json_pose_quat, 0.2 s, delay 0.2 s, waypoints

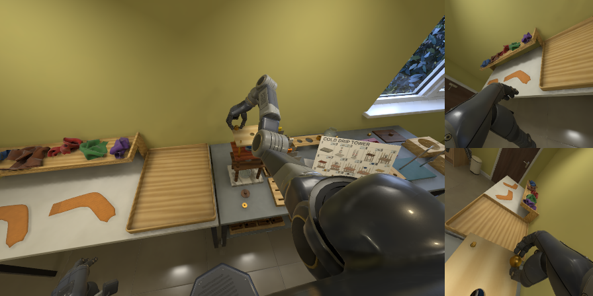R 628 -370 388, 0 0 -100, 45 90 0, 29, tips 15 25 124, 23 69 126, 6 69 126, -10 40 66, -22 39 60. L 298 296 254, 12 4 -99, -95 -28 -13, 96, tips 15 12 123, 21 -106 124, 4 -106 125, -13 -107 122, -28 -104 102. Base. Head -26 46. Camera 106 -37 862, 63 -30 -72, -44 -90 0
{"right": {"position": [0.628, -0.370, 0.388], "rotation": [0.002, -0.229, -0.973, 0.000], "gripper": 0.029, "thumb": [0.015, 0.025, 0.124], "index": [0.023, 0.069, 0.126], "middle": [0.006, 0.069, 0.126], "ring": [-0.010, 0.040, 0.066], "little": [-0.022, 0.039, 0.060]}, "left": {"position": [0.298, 0.296, 0.254], "rotation": [0.052, -0.800, 0.597, -0.039], "gripper": 0.096, "thumb": [0.015, 0.012, 0.123], "index": [0.021, -0.106, 0.124], "middle": [0.004, -0.106, 0.125], "ring": [-0.013, -0.107, 0.122], "little": [-0.028, -0.104, 0.102]}, "base": [0.000, 0.000, 0.000], "head": [-0.450, 0.798]}

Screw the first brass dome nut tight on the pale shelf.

{"right": {"rotation": [-0.002, -0.246, -0.969, 0.001], "gripper": 0.019, "thumb": [0.015, 0.030, 0.124], "index": [0.023, 0.062, 0.126], "middle": [0.006, 0.063, 0.126], "little": [-0.021, 0.039, 0.060]}}
